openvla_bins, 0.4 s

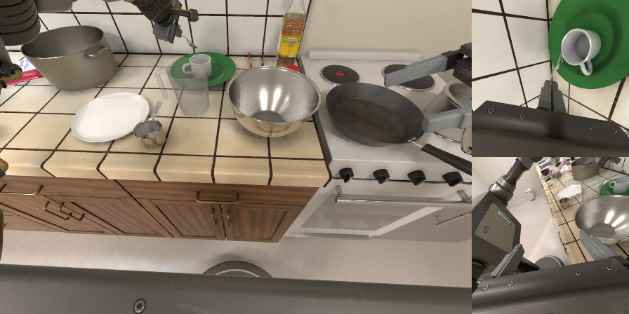R 250 -85 272, -89 22 40, 13 -71 69, 110. L -197 -424 652, 2 -23 97, -32 92 22, 2. Camera 444, 0 -59 -81

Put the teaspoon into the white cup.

128 128 128 128 128 128 255 135 133 136 111 126 142 0
